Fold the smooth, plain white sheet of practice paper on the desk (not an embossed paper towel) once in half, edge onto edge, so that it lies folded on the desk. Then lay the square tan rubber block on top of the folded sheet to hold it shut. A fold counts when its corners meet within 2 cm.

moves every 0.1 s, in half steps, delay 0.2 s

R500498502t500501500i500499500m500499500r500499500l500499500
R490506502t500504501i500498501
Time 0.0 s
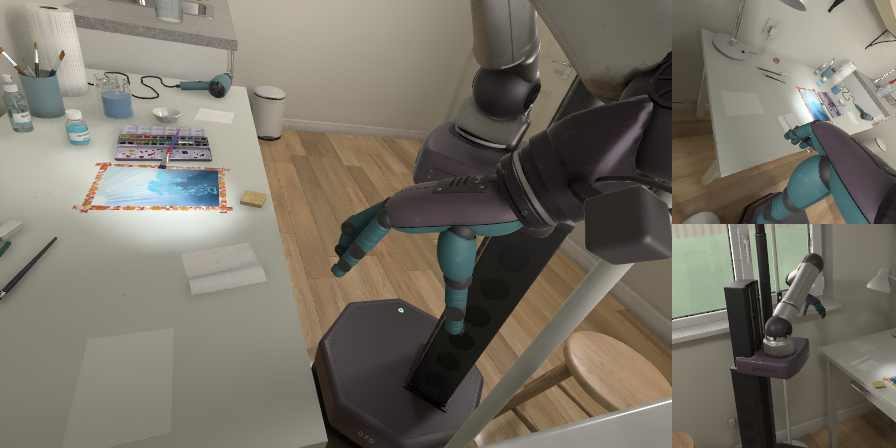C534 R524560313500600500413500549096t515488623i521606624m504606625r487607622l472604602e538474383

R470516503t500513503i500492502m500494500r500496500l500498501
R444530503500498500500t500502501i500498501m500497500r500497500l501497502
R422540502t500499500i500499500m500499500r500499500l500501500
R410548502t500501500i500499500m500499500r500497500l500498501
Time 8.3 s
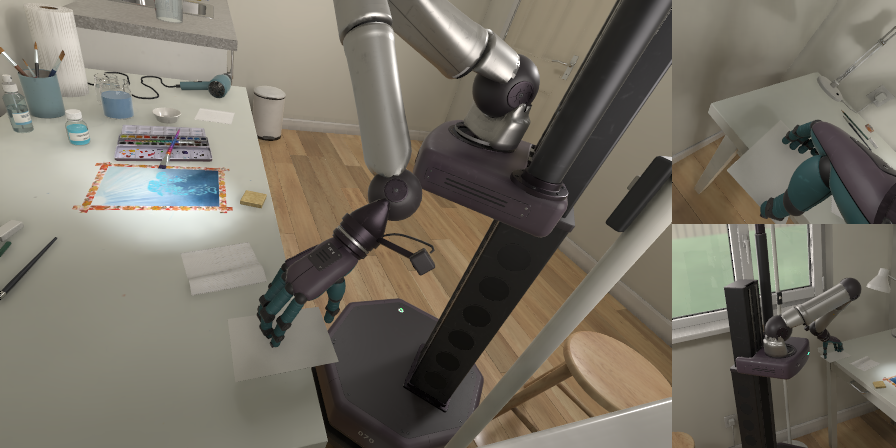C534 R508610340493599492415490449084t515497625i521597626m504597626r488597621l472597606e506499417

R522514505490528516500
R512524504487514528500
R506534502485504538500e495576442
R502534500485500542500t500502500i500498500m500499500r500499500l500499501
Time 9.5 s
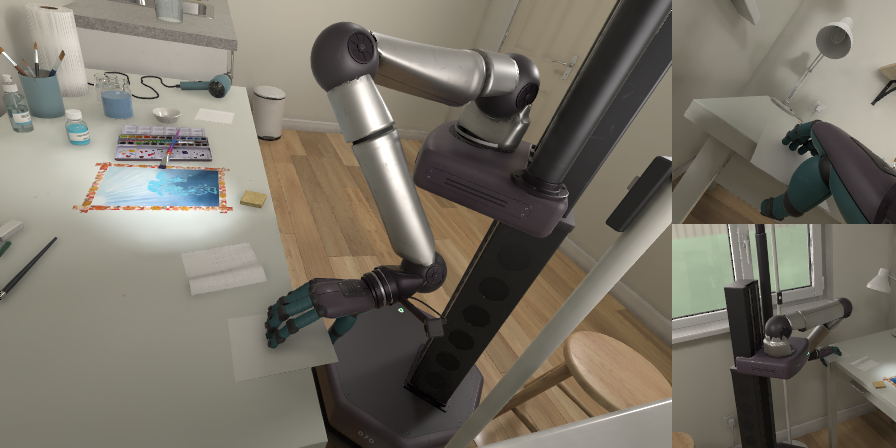C534 R506620339446580475425440472078t515501624i521594625m504593626r488593622l472594607e508528392

R494502498t500503500i500497500m500495500l501497501
R494500498t500503500i500495500r500495500l500495501
R496498498500500500500i500495500m500495500l500497500
R496498500t500502500i500495500m500495500
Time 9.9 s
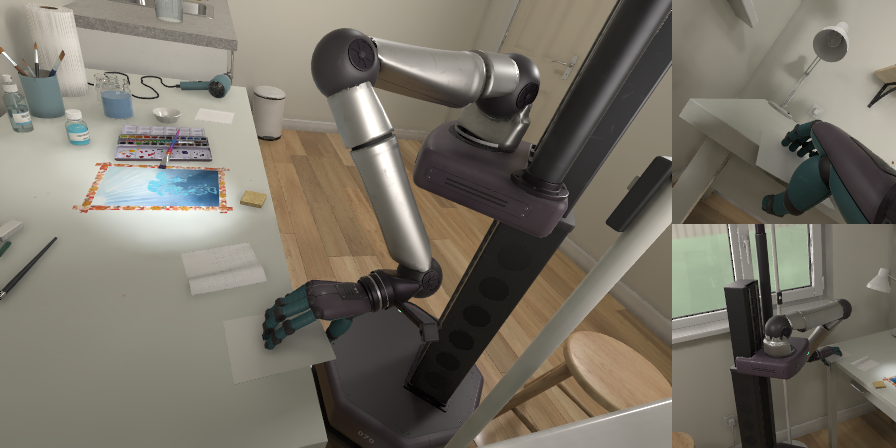C534 R505621338444579474426438473070t515505625i521590625m504590625r488588622l473588609e508529392

R498500500t500503500i500496500m500495500
R498500500
Rt500502500m500499500r500496500l499500499
Rt500503500i500497500m500498500l499500499
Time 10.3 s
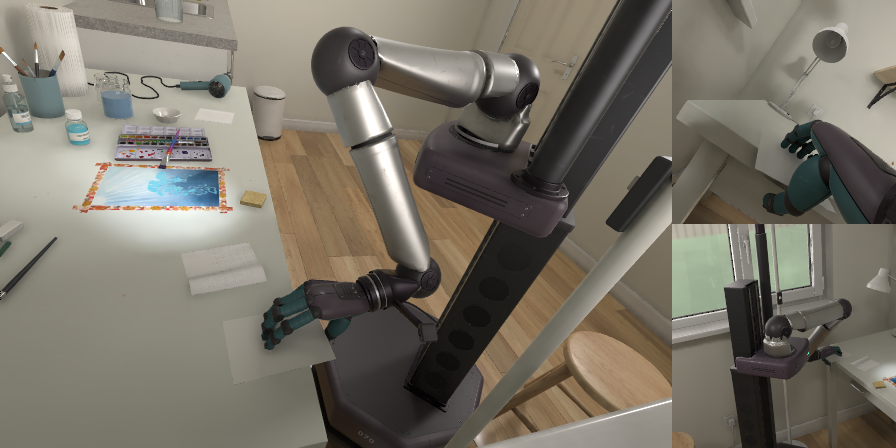C534 R504620338444578474427438473065t515507625i521587625m504588625r488586622l473584611e508528392

Rl499500498
R500500502502500496500t500503500i500496500r500496500
R500494502506500486500m500497500l499501498
R498490502511500472500t500503500i500496500l500500499
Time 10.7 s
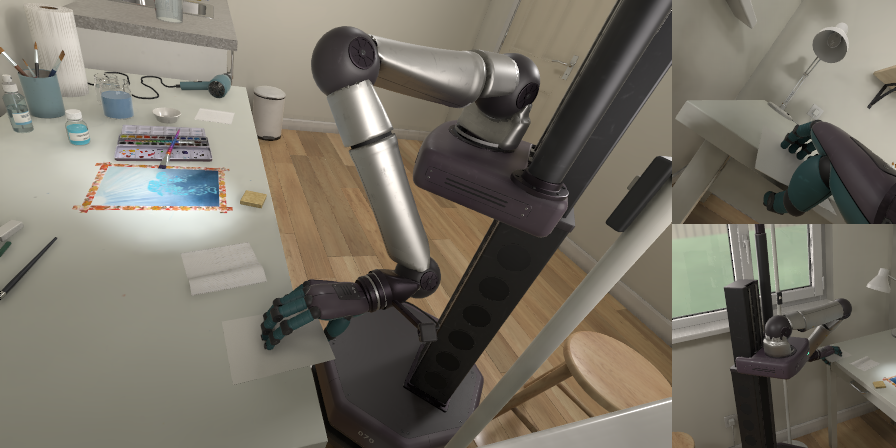C534 R504620338444578474426438473063t515509625i521586625m504588625r488584622l473582610e508528392

R498486502513500462500i500496500m500497500r500496500
R500486502515500458500t500503500i500496500m500497500r500496500l500499500
R500486502515500458500i500496500m500496500l500499500
R500488500517500458500t500502500r500497500
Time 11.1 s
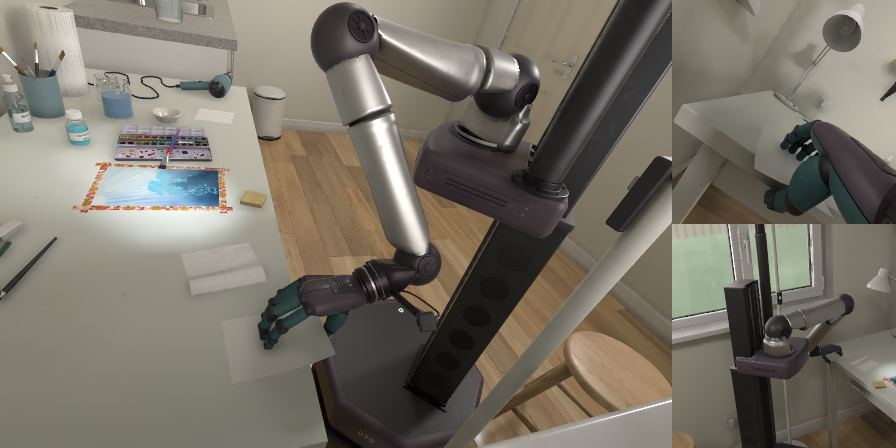C534 R504618338458589479417454469060t516511625i521584625m504587625r488582622l473581609e506518399

R500488500517500456500t500502500i500497500m500495500r500497500l500498500e495444554
R500488500515500456500t500502500i500497500r500497500e499448550
R500490502515500456500e501450546
R500490502515500456500l500499500e505452538
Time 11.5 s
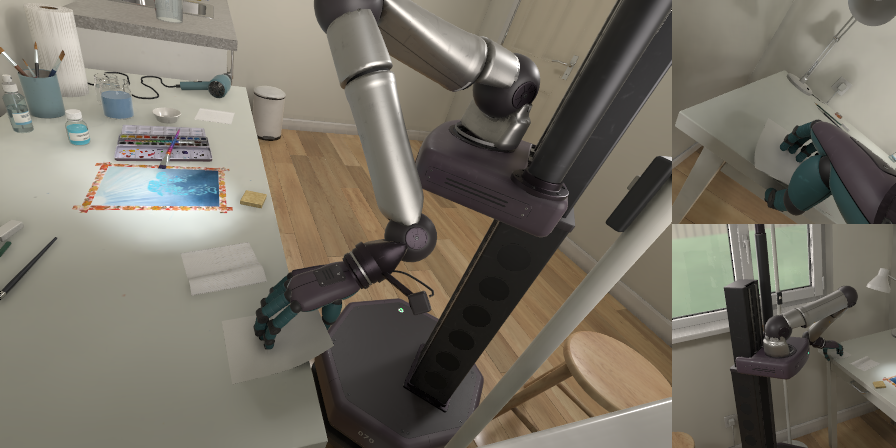C534 R504616338480597488409477466057t516513625i521582625m504587625r488579622l472580609e505508407

R498492500515500454500r500498499
R498492500515500454500m500495501l500499500
R496494498515500454500t499499500r500499500
R498494498515500456500l500499500
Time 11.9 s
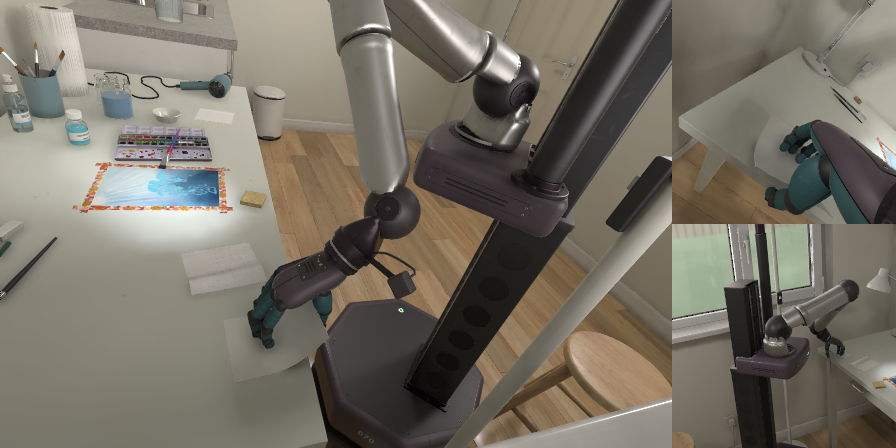C534 R503613338504600497406503466055t516514625i521581625m504586624r488576621l472579609e506500413

R498494498515500456500i500499500r500499500l500499500
R496494498515500456500m500498501l500499500
R494496496515500454500t500501500m500498501r500499500l500499500
R494496496515500454500
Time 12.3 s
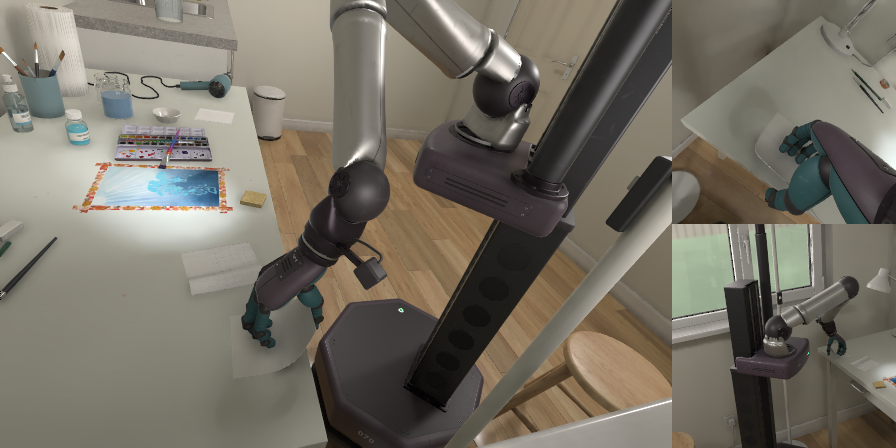C534 R503611338528596506410528467052t515513625i521578625m504581625r488575621l472578609e507497415

R494496496515500456500m500500501r500501500l500501500
R492496496515500456500i500502501r500504500l500503500
R492498496513500460500i500503501r500505500l500505500
R492500496511500462500t500502500i500501500m500501500r500499500l500499500
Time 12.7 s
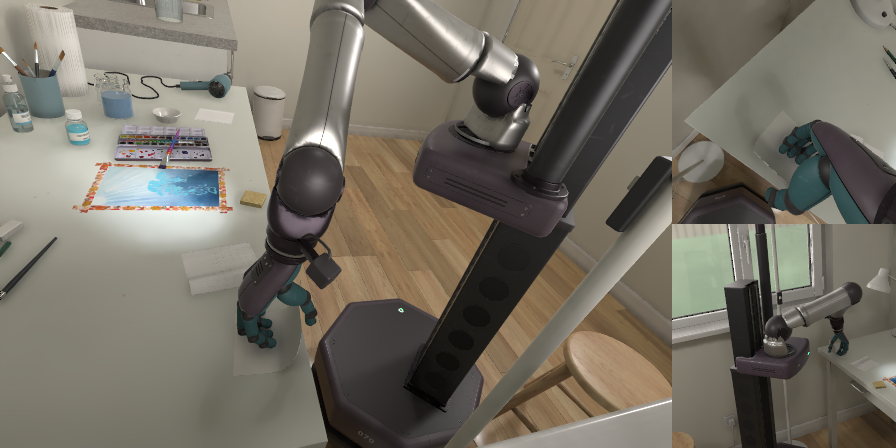C534 R501610337551585514420552471049t515513625i521577625m504579625r488577622l472578609e504506417

R494504496507498474500t500506499i500498499m500499500r500494500l500495500
R498506498506498484500i500498500l500494500
R500508498t500505500i500498500r500496500
R502508500502500494500t500503500i500498500m500501501r500497500l500497500
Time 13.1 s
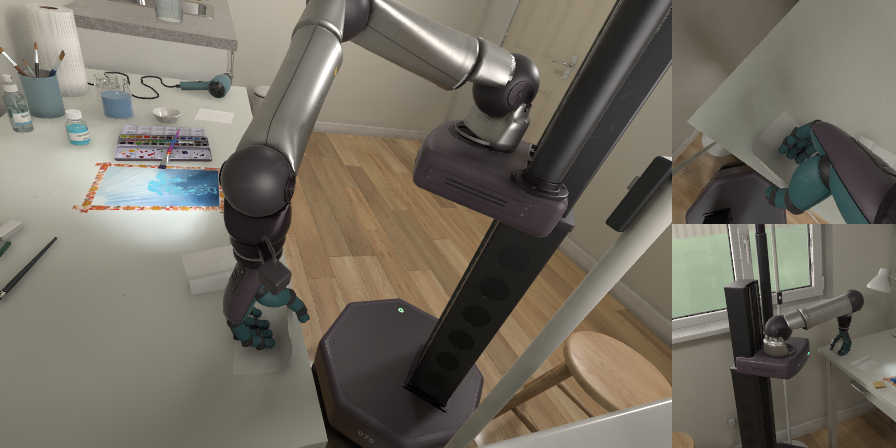C534 R500609337564575518429566474042t515518624i521575625m504575624r488574622l472576609e502513415

R504508500t500503500i500498500
Rt500503500i500498500m500502501r500497500l500497500
Ri500498500
R508506502m500503501r500498500l501498500
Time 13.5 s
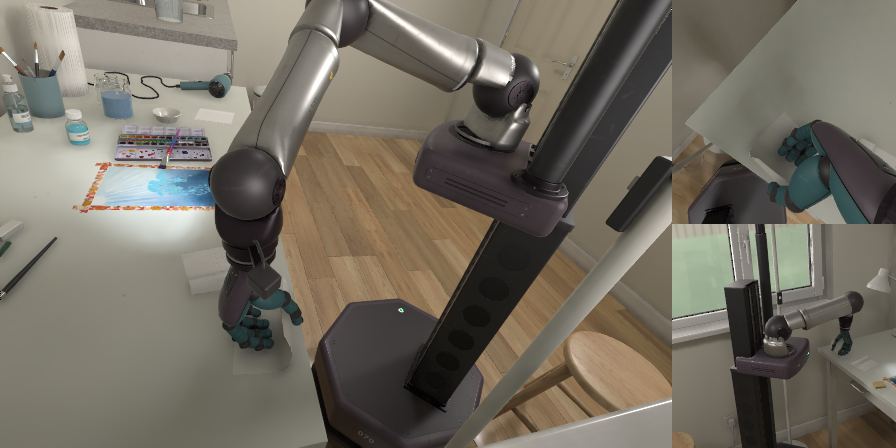C534 R499609336564574519430567475035t515521624i521572625m504571624r488570622l472572609e502514415

Rm500502501r500498500l501498500
Rt500502500i500499500
R506506502t500503500i500498500l500498500
R504508500m500502502r500499500
R504510500t500503500i500498500r500499500
R504510500t500503499i500498500m500502501r500498500l500498500
R504510500t500504499i500498500m500503501r500498500
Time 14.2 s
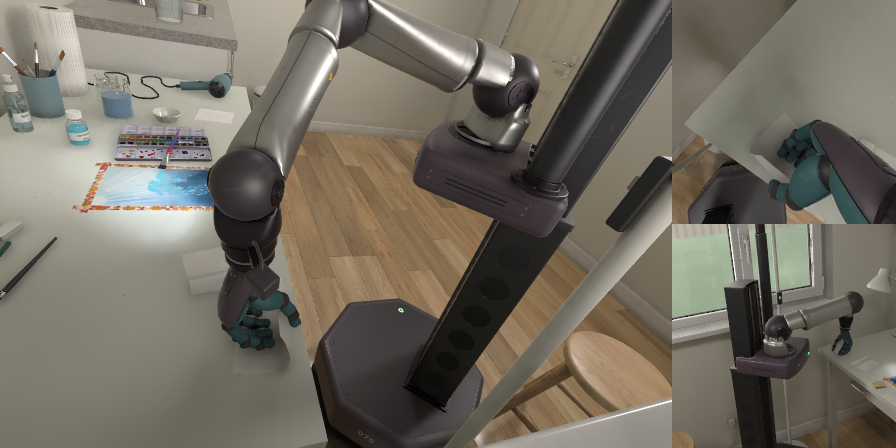C534 R498610336565574519430567475030t515523624i521569625m504568624r488567622l473569609e502515414

R504510500i500498500m500503502r500498500l500498500
R502510500
R502512500t500502500i500499500r500499500l500499500
R502512500t500502500i500499500m500505502r500499500l500498500
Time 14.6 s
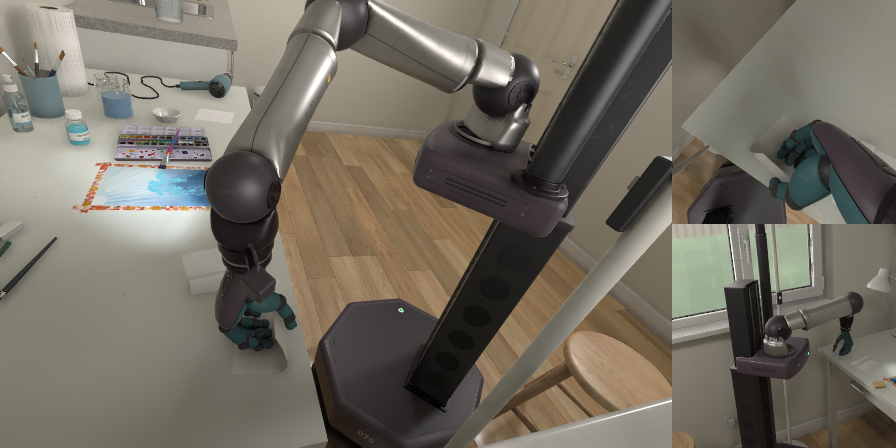C534 R498611336565574519430567475024t515526623i521567625m504564623r488565621l472567609e502516414

R502512500t500503500i500498500r500498500
R504512500t500503500m499507502l500498500
R504512500t500503500i500499500m499507503r500498500
R506508500498500498500t500503499r500498500l500498500
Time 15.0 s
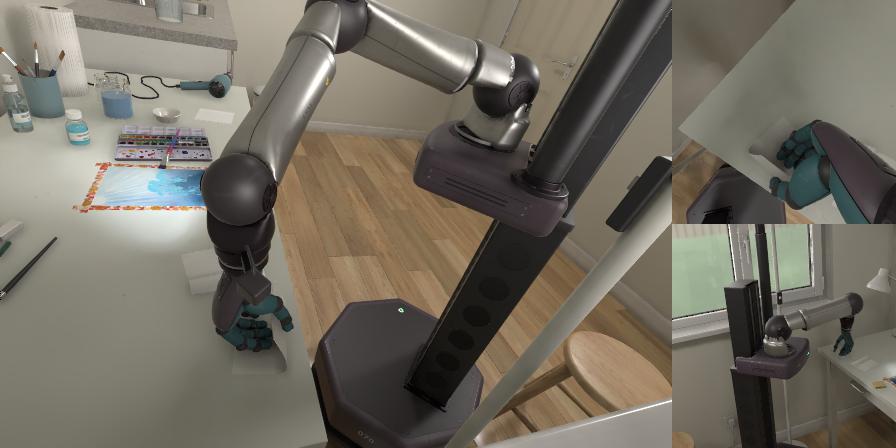C534 R497611336565574519430567475019t515527624i521564625m505559622r488563621l472565609e502517413

R508506502498500500500t500504500i500500501m500508504
R512504504i500500501r500498500l500498500
R514502506498500500500l500499500
R514500506498500500500t500501500i500501500r500502500l500502500
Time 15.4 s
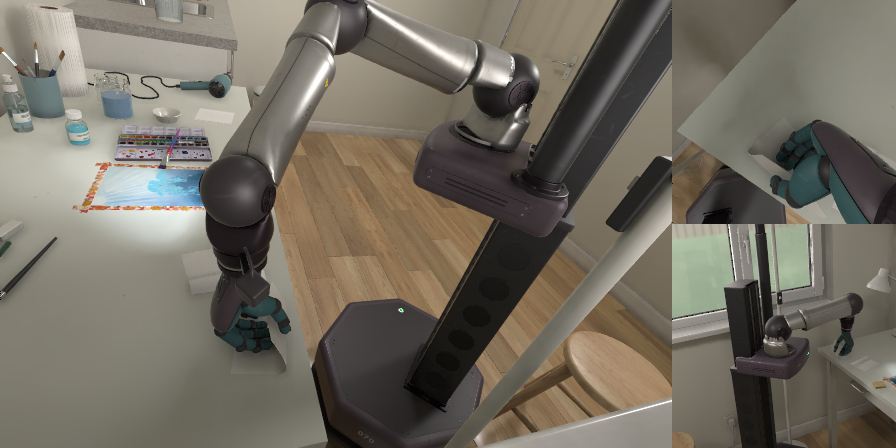C534 R497612335564575518430566475016t515529624i521563625m504558622r488561621l472563609e502516414

R514500504t500496500i500505500m500510503r500507500l500507500
R514500504500500500500t500493500i500508500m500511502r500511500l500510500
R514500504500500500500i500506500r500508500
R516500504498500504500t500493500i500508500m500514502r500507500l500508500
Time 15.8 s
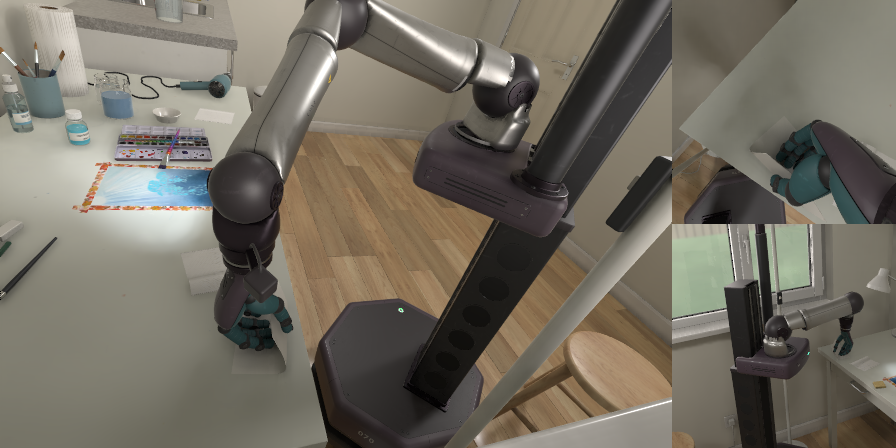C534 R498611336563576518429565474021t515528624i521566625m504562624r488565621l472567609e502515415

R516500506496498506500i500507500m500514502
R516500506494498512500t500494500i500510500m500518502r500506500l500506500
R516500506494498514500i501510500m500518502
R514500506492500516500t500495500i501511500m499519501r500505500l500505500
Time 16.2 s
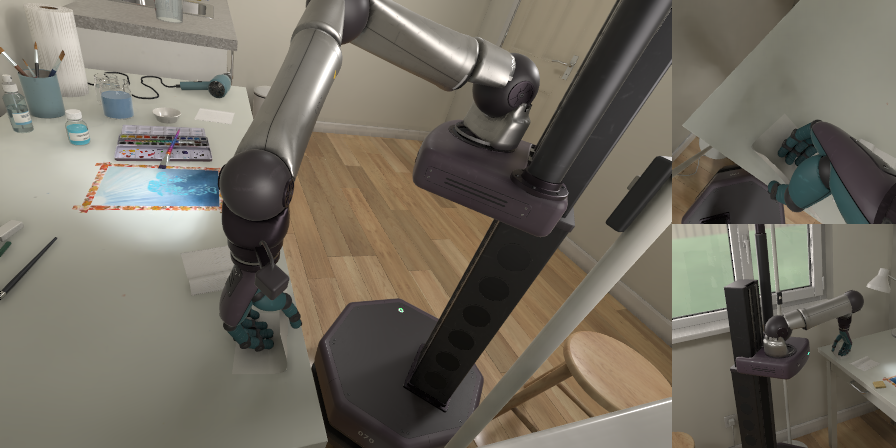C534 R499610336560578517426562473036t515520624i521572625m504569624r488574622l472576609e502512416

R514502506492500514500t500495500i501512501m499519501r500505500l500505500
R514502506494500514500t500495500i501513501m499519501r500505500l500505500
R514504506494500512500m499517501
Ri501511500m499515501
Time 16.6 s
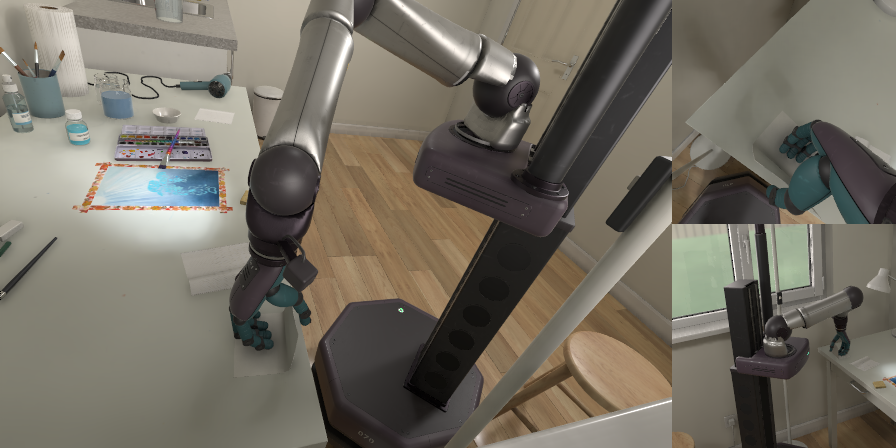C534 R501610337552584514421553471050t515514624i521579625m504580624r488580622l472583609e504506417

R508506504
Rm499511501
Ri502508500m499510502
Rt500502500i501504500m499508501r500497500l501496500
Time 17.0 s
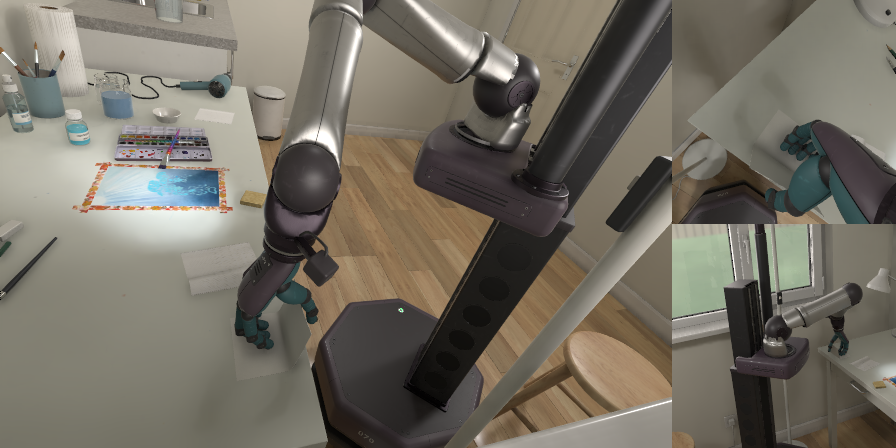C534 R502609337547587512418549470057t515512624i520583625m504585624r488582622l472585609e504504417

R502506502t500506500i501499500m499502501
R502496502t500505500i500498500m500500501
R502484502500500500500i500498500
R504480502498502506500t500499500i500499500r500501500l500501500
R502482500494504512500t500494500i500503500m500501500r500505500l500505500
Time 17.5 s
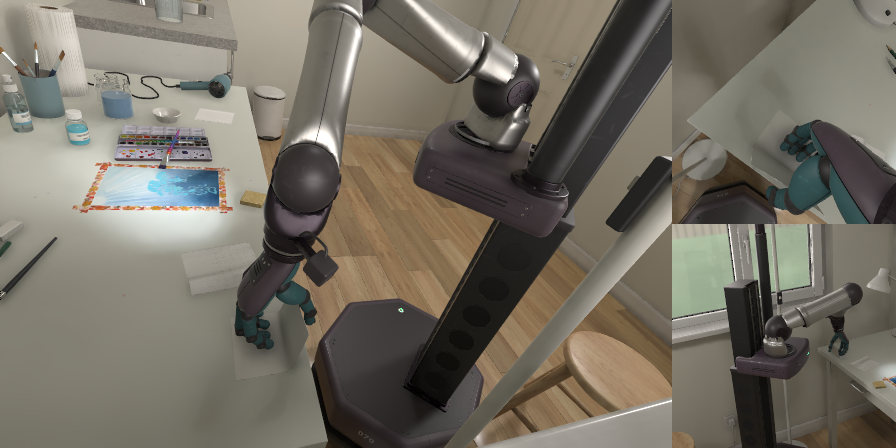C534 R502609337548587512418549470051t515516624i521582625m504584625r488580622l473581609e504504418

R502488500492506518500t500491500i500505500m500501500r500507500l500507500
R500492500493506520500t500492500i500505500m500502500r500506500
R500496500494506518500t500493500i500505500m500503500r500505500l500503500
R500498498496504514500t500495500i500504500m500504500r500504500l500502500
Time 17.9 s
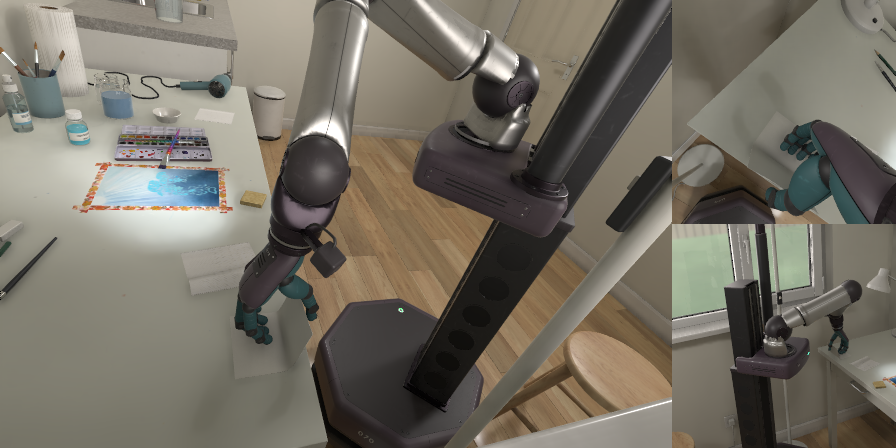C534 R502607337541591508414542471060t515510624i521585625m504586625r488585622l473587609e506498418

R498500498496502512500t500495500i500504500m500504500r500505500l500504499
R498502500496500510500t500495500i500504500m500505500r500505500l500505498
R498502500496500510500t500496500i500504500r500504500l500505498
R498500500496500510500t500495500i500505500m500505500r500504500l500505498
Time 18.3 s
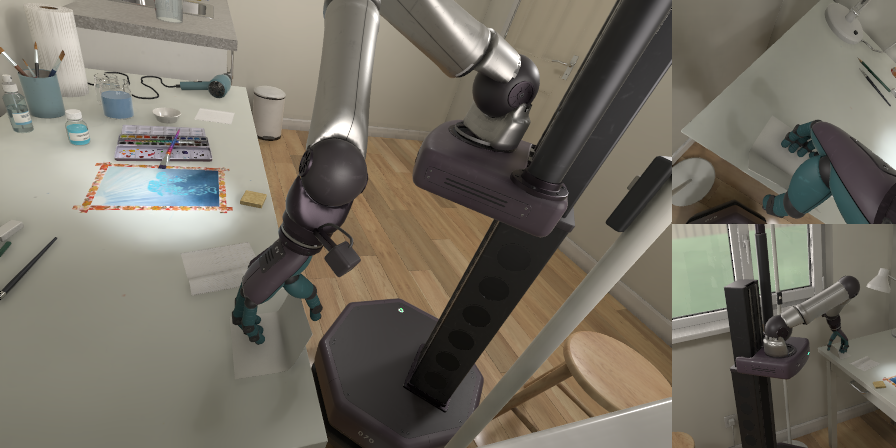C534 R501607337533594505410533472072t515503624i521590625m504590625r488591622l472591609e508496416

R498500500498500508500r500503500
R498500500498500508500t500496500i500504500m500505500r500505500l500505498
R498502498498500506500t500497500i500503500
R498506498t500497500i500503500m500503500r500504500l500503499
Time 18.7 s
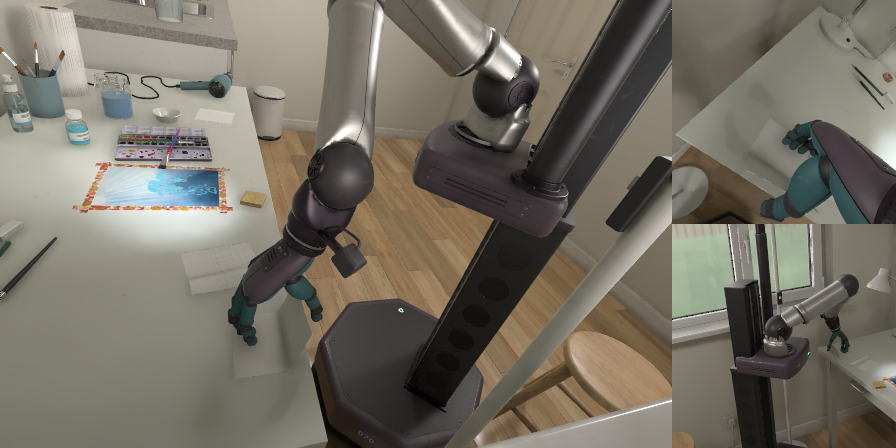C534 R500607337528596504409528471083t515498624i521596625m504596625r488596622l472596606e508494415

R496516498500500500500i500502500r500502500
R496524500502500494500
R498520500
hold
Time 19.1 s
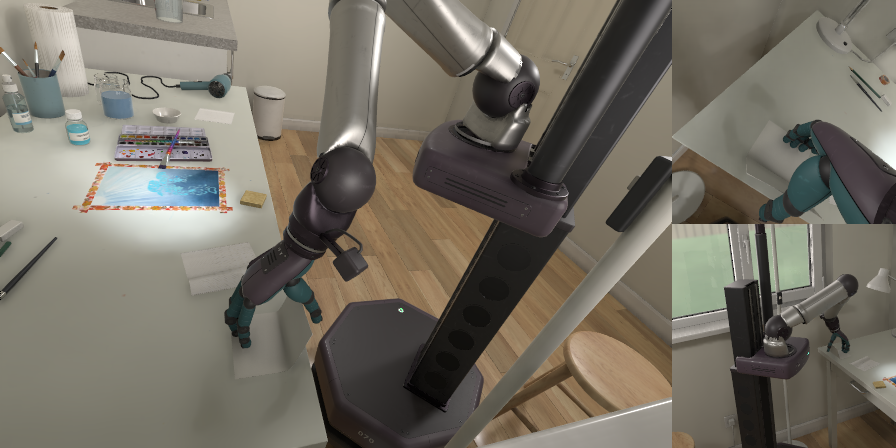C534 R499609336527596503408527471090t515494624i521599625m504599625r488600622l472599605e508496414

hold
Rm500503501
hold
Rt500502500i500499500m500500501r500495500l500498501
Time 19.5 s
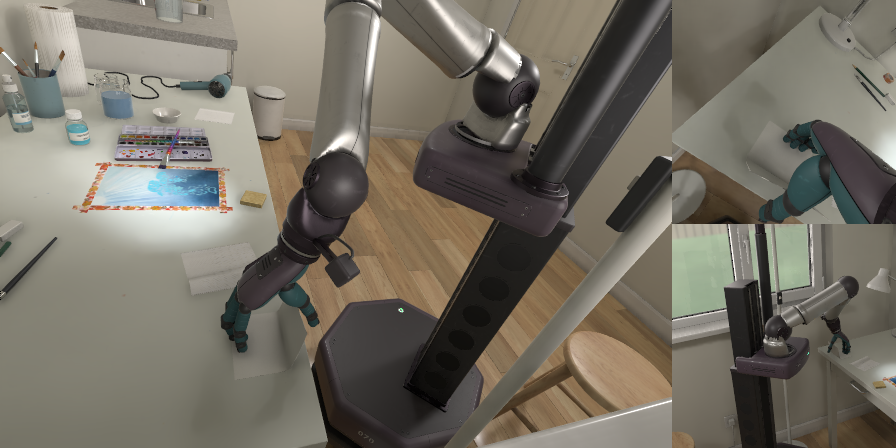C534 R498610336528596504408527471089t515494624i521600625m504597625r488600622l472600605e507497414

R500506502502500492500t500506501i500497501m500498501r500492500l500494503
R496506500504500488500i500497501
R494504500506500482500t500504501i500497501m500498501r500496500l500495502
R494504500505500480500m500499500r500498500
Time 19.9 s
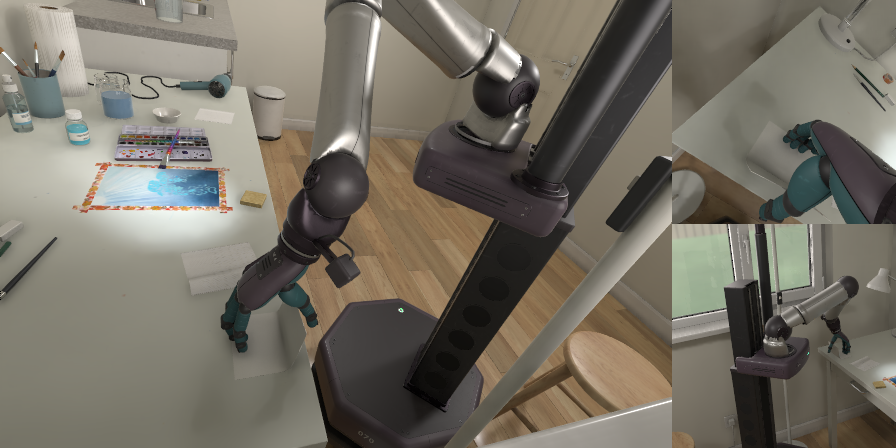C534 R498610336529596504409528471084t515498625i521598626m504596625r488594622l472596607e507497414

R492506500507500480500i500499500
R492506498507500478500
R494508500507500478500
R494508500507500480500
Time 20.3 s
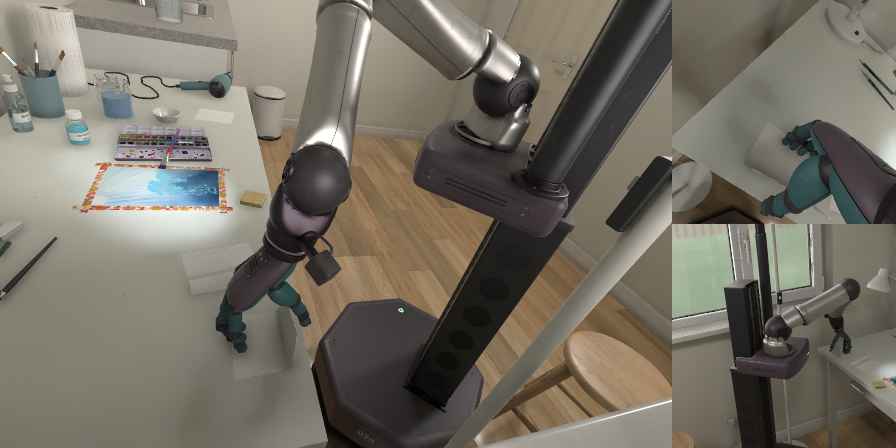C534 R496609335537593506411537472078t515500625i521593627m504594625r488591622l472592608e505501415

R496510500506500482500r500499500
R496512500506500482500t500501499
R496514500506500482500t500501500m500501501
R496514502506498482500t500502500i501505499m500501501r500499500l500499501
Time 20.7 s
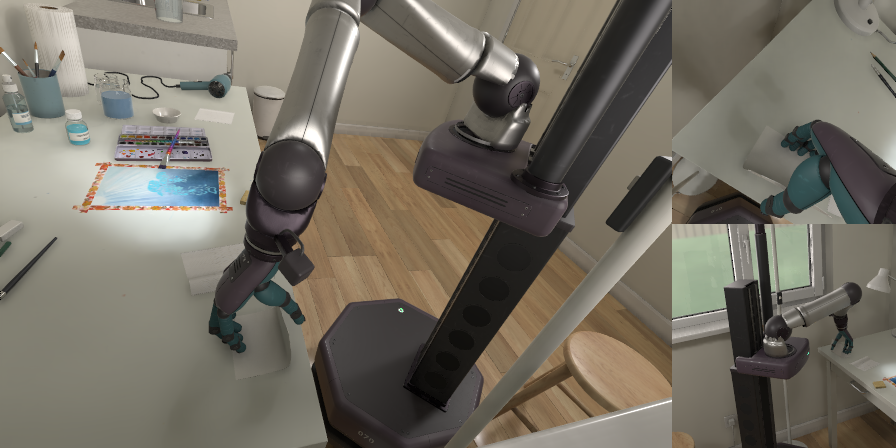C534 R494608334545589509415546473075t515500625i520589627m504592625r488591622l472592608e504505416

R496514500508498484500t500502500i501505499m500501500r500498500l500498501
R498516502508500484500m500502500
R498516502506500486500t500503499i501506499m500502500r500497500l500497501
R500516502504500488500t500504500i501506500m500501501r500496500l500497500
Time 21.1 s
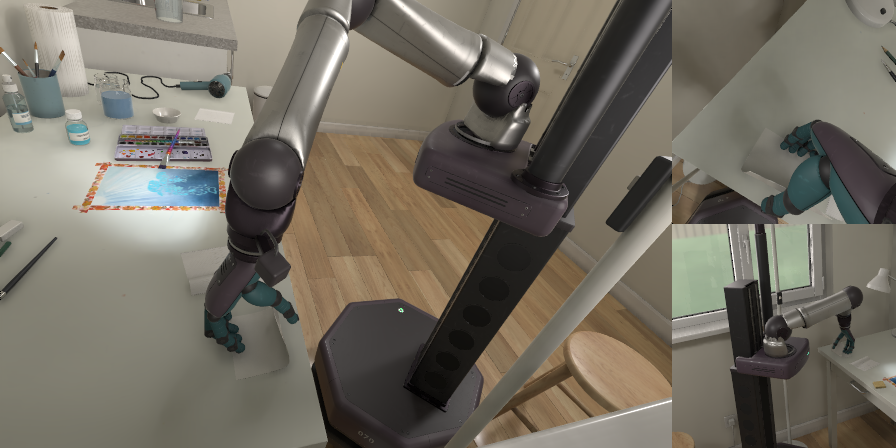C534 R492609334552585511419553474068t515503625i520584626m504587625r488589622l472591609e503509415

R500516502504500490500t500505500i500505500m500500501r500495500l500495500
R502518502504500490500t500506500i500503500m500499501r500494500l500495500
R502518502t500506500i500503500m500500501r500495500l500495500
R502518502504500490500t500506500i500503500m500499501r500495500l500495500
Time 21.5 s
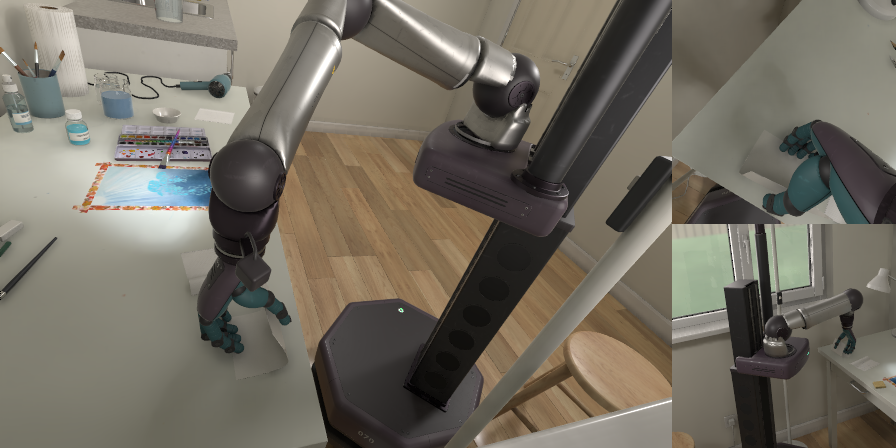C534 R491609334556582512422557475059t515507625i521580626m504582624r488584622l472585609e503512415

R502516502t500506499i500503499m500500501r500495500l500495500
R502516502504500492500t500505499i500503500m500500501r500495500l500496500
R504516502504500492500t500505499i500502500m500500501r500495500l500496500
R502516502t500505500m500500502r500496500l500496500
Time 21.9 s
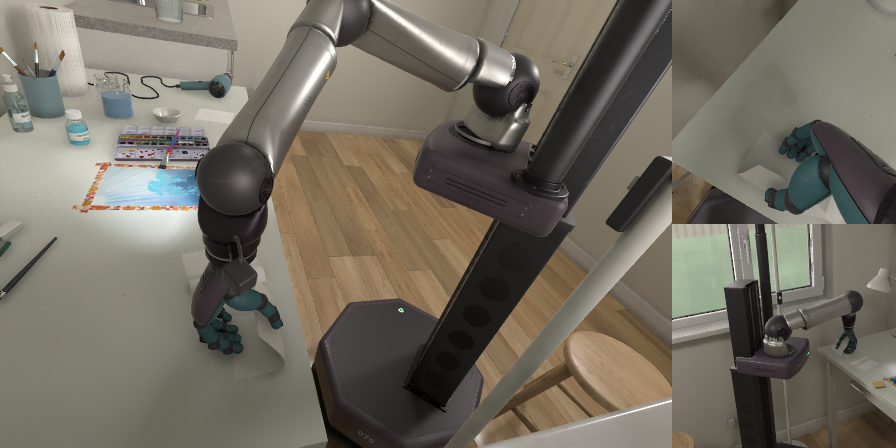C534 R490610333558581513423559476046t515514624i521575625m504576624r488577622l472579609e502514413

R502518502502498492500i500501501m500501502r500496500l500496500
R504518504502500492500t500504500m500501502l500497500
R504518504504500490500t500505500i500501501m500502502r500497500l500497500
R504518504504500492500i500501500m500502501r500497500l500497500
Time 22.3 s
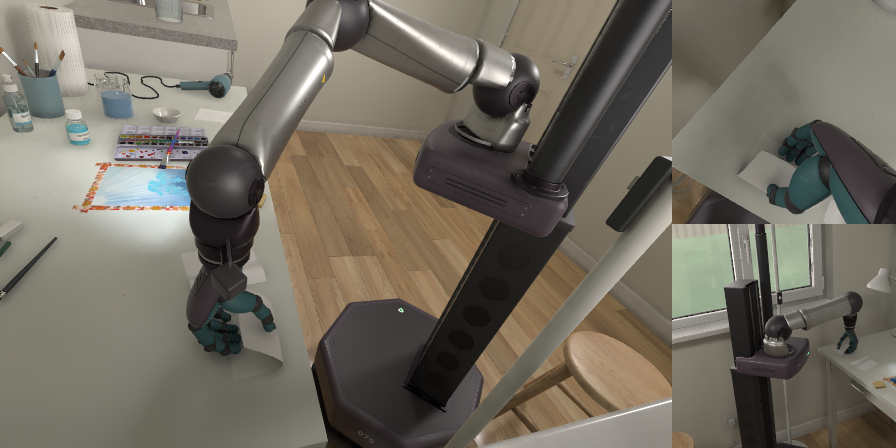C534 R488610333559580513424561476037t515518624i521572625m504570624r488572622l472574609e502516413

R506516502500500504500t500505499m500502501r500496500l500496500e502498496
R506514504494500518500t500505500i500501501m499503502r500496500e504474504
R508510504489500530500l500497500
R506506504487500536500t500504499i500502501m500504502
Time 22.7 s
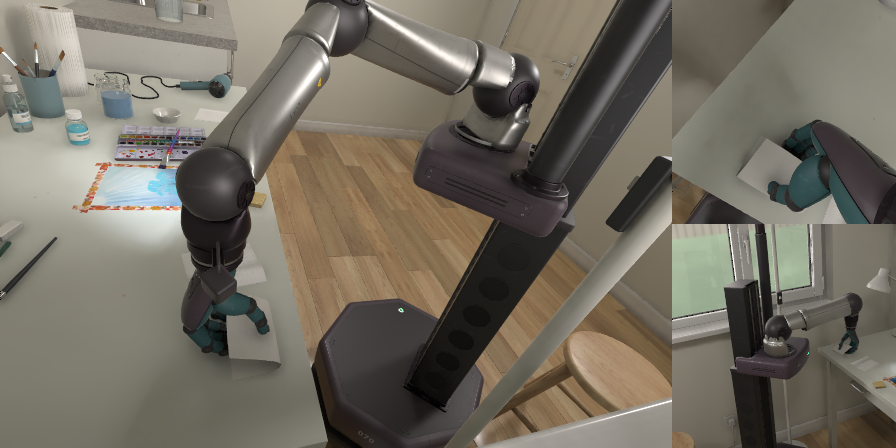C534 R487611333558580514423560476029t515522624i520568624m505564622r488568622l472570609e503515412

R506504504487500540500t500505499i501502501m500503502r500497500l500497500
R504502502487500542500m500502501l500497500
R502500502487500542500
R500500500485500542500t500503500i500502501m500501501
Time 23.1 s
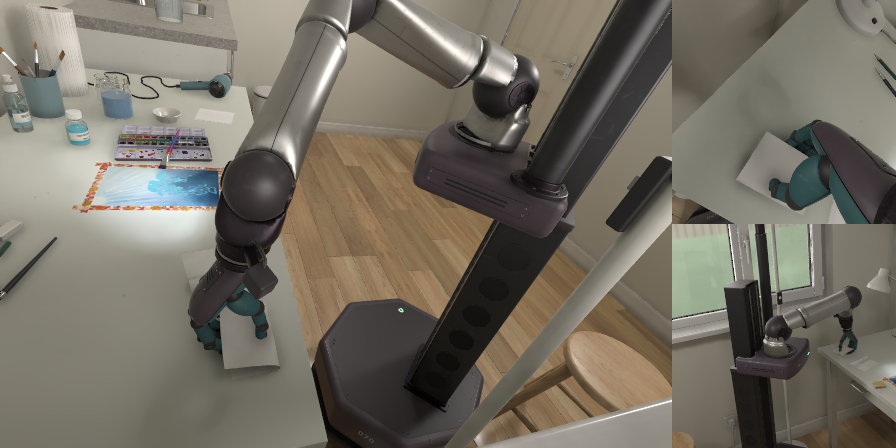C534 R487612333539592507412539472024t515525624i521565624m504565624r488564622l472567609e505505412

R498500500485500542500t500503500r500499500
R496502498485498542500m500499500l501499500
R498502498487498538500t500503500i500499500r500498500
R498504498489500534500m500499500l500499500
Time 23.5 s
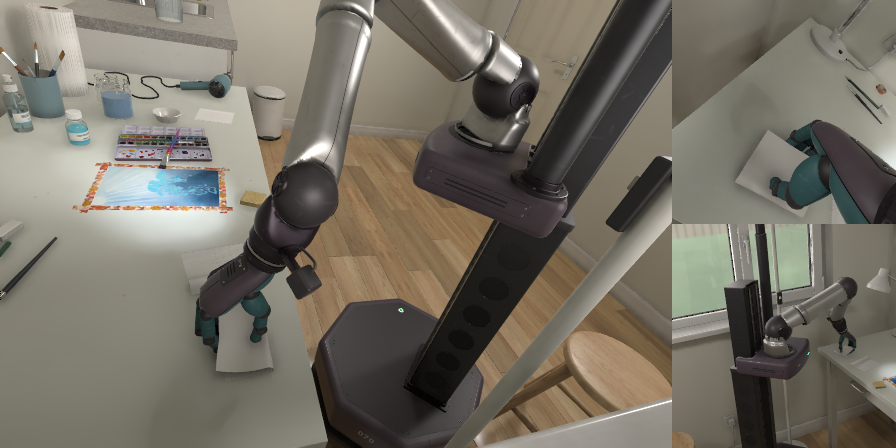C534 R485612332515599500406514470025t515527624i521567625m504566625r488563622l472565609e509497408

R498504498491500528500t500502500r499501500l500501500
R498506500493500524500t500499500i500501500m500502500r499505500l500504500
R498504500494500516500t500497500i500502500m500504500r500507500l500507500
Rr500506500
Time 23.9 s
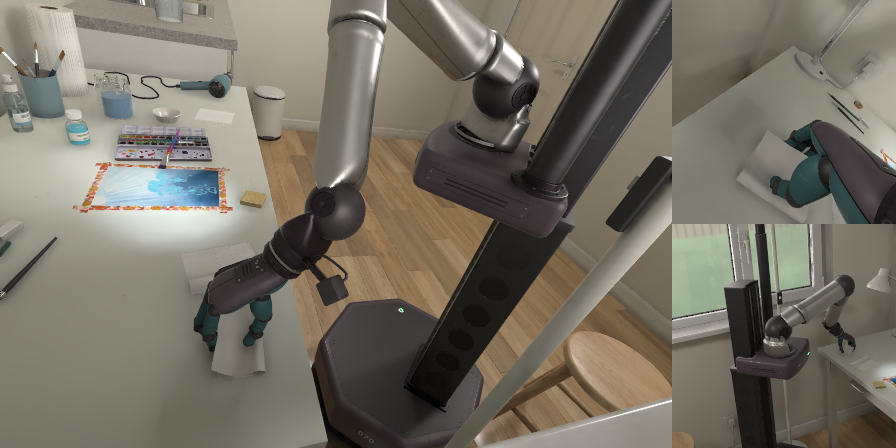C534 R484613332496600493405494469022t515528624i521566625m504565625r487562622l472565609e509498405

R502504500t500497500i500501500
Rt500498501i500501500
Rt500498501
Rr500496500l500496500
